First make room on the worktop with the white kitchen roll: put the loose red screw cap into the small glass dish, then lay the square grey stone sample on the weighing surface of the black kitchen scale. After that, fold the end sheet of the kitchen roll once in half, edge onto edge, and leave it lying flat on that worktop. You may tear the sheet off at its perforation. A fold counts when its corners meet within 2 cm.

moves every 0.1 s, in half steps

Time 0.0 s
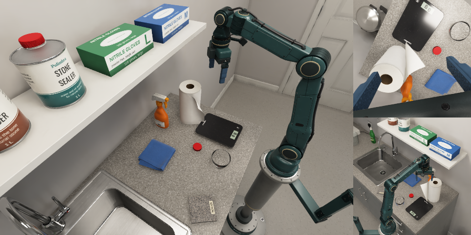C547 R538618423500600500522500403110

R500500500500500500466
R498512493500502500500
R490530483500506500500
R483556470500512500500
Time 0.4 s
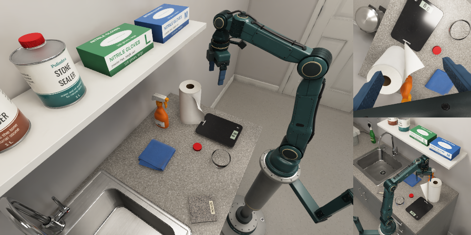C547 R537622421500600500520500402087

R477578458500518500500
R472592450500520500500
R470596446500522500500
R469598445500522500500
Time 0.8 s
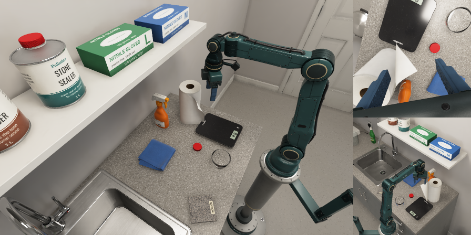C547 R531639412500600500507500400076

R469602445500522500500
R469604447500522500500
R472602450499524502500
R473604453499524502500
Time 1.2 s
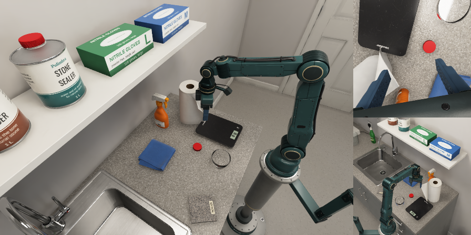C547 R526659402500600500491500400076

R476606455499524502500
R477610461500524500500
R481610466500524500500
R483608470500524500500
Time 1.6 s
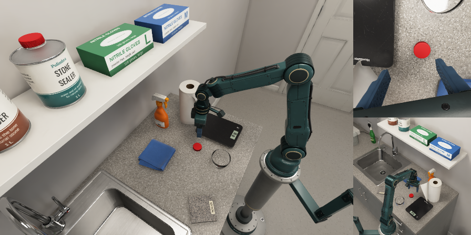C547 R521680395500600500476500403076

R484604471499524502500
R488590476499520502500
R490566483500516500500
R494540491
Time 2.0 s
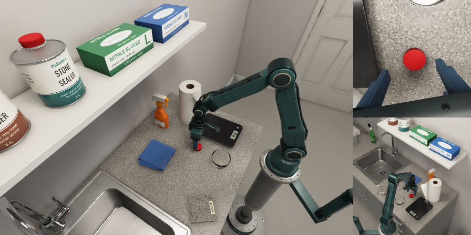C547 R519695391501600500463500407076

R498518496500504500500
hold
hold
hold
R498516499
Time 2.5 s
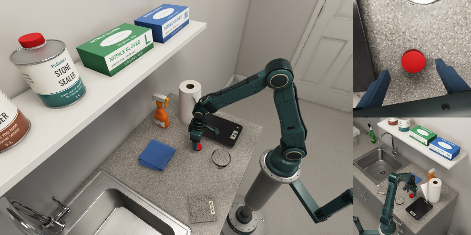C547 R519697390500600500463500407076

R498532496
R498542496
R500538497
R500524500
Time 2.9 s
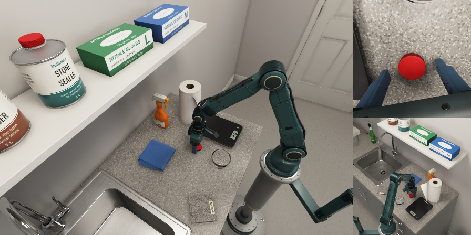C547 R518703390500600500463500407076

R500510500
hold
R500500500500500500464
hold
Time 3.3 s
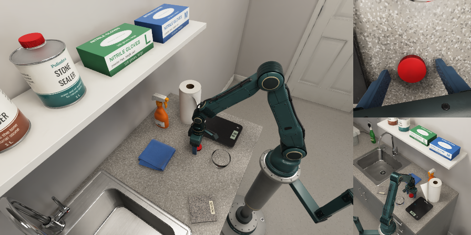C547 R518705390500600500463500407075

hold
hold
hold
hold
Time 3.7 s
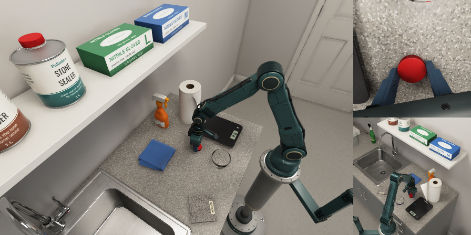C547 R518705390500600500463500407045

R500500500500500500494
hold
hold
R500474500
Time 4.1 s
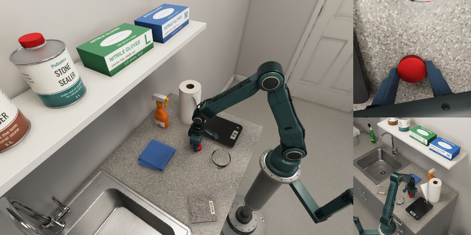C547 R518705390500600500463500407045

R504448498
R519424484502504501500
R542422467500508500500
R568444446500512500500
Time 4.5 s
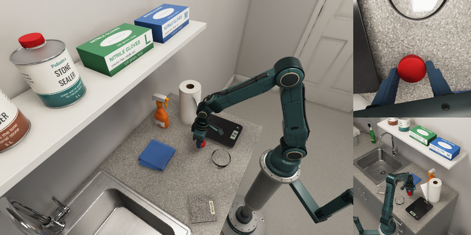C547 R523691386500600500460500409045

R587474433500516500500
R594494427500518500500
R590500429498518499500
R572500444498514499500
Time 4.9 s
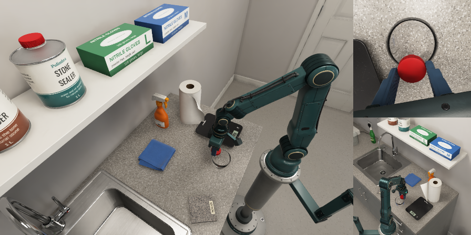C547 R540689372500600500450500414045

R551500461498510499500
R527500480
hold
hold
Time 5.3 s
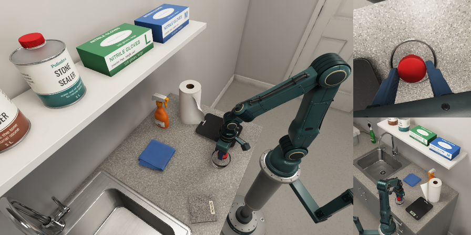C547 R545689368500600500447500415045

hold
R498518499
R497536498
R497552498
R497556500
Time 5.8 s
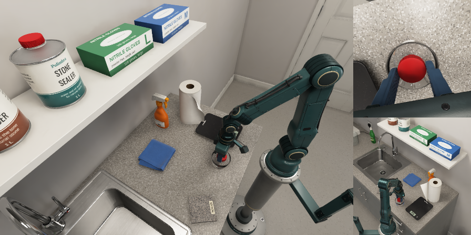C547 R544695368500600500447500415045

R500554500
R500542500500500500514
R500524500500500500503
hold
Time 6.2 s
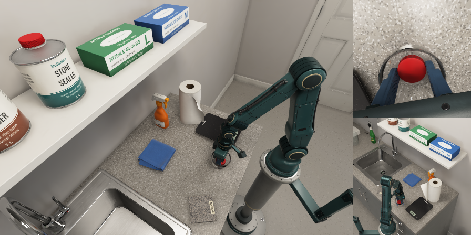C547 R544703368500600500447500415045

R500502500
hold
hold
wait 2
R500478500
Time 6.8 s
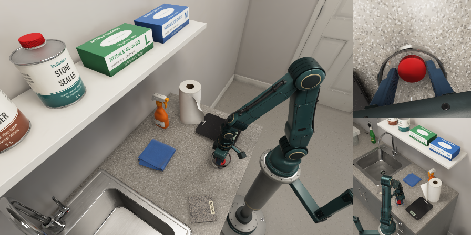C547 R544703368500600500447500415048

R498454499
R489432482
R481428459500498500540
R468438432500492500540
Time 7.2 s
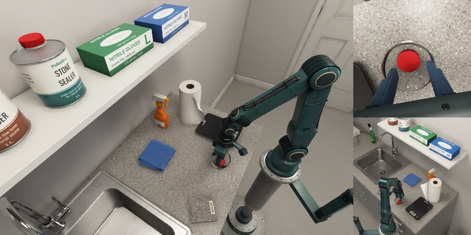C547 R543693365500600500447500415048

R460456413500482500540
R452478400500464500540
R452494397500448500540
R449502395500438500524
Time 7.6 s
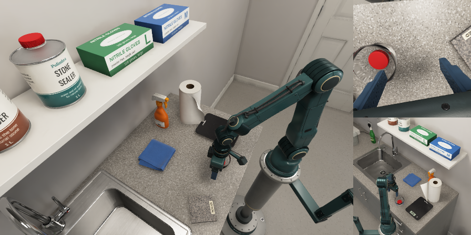C547 R534687347500600500466500406088

R449506395500438500500
R452516397498446499500
R454526401498458499500
R456538408497474500500
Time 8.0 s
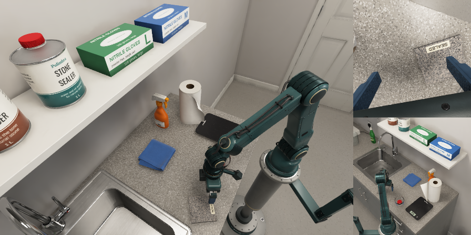C547 R524690328501600501502501400109

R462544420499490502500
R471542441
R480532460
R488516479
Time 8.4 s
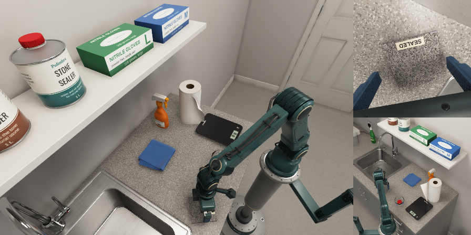C547 R518697315500600500506500400109

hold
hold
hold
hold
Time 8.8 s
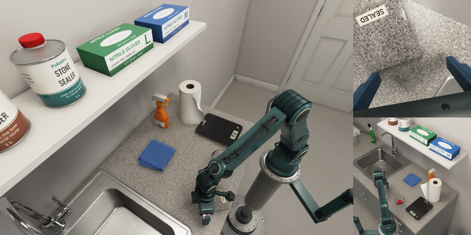C547 R517698314500600500506500400109

R518502513500494500500
R534504528500488500500
R554504545500484500500
R559506548500482500500
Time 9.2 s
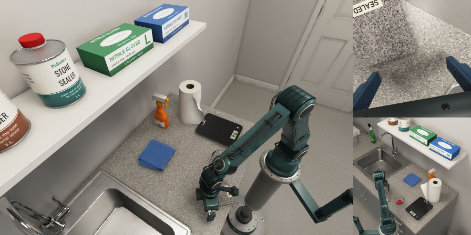C547 R523698319500600500512500401109

R549518539500486500500
R532530524500490500500
R514538511
R505536504
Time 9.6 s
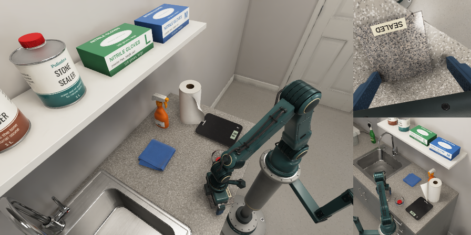C547 R530703324500600500519500402109

R500524500
R500518500498500499471
hold
hold
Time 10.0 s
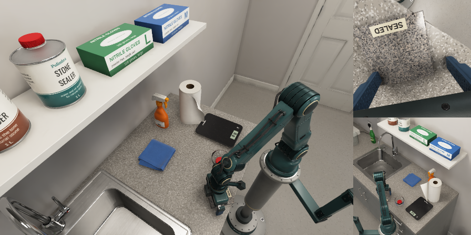C547 R530704324499600502519502402109

hold
hold
R503516500494500498500
R503516500
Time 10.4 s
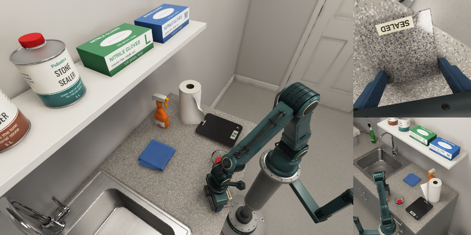C547 R530704324499600503519503402086

hold
hold
hold
R503516500494500498504
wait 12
